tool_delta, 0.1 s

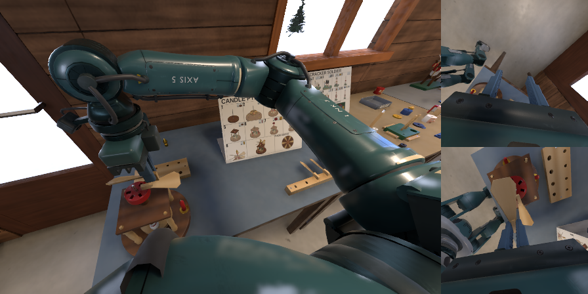R -155 265 195, 1 100 0, -20 0 98, 8. L -542 263 36, 0 100 0, -73 0 68, 51. Base. Head -20 43. Camera 548, 0 69 73, 100 0 0

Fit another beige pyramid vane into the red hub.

R554509501500501490498 L500500500500500500500 B500500500 E499500
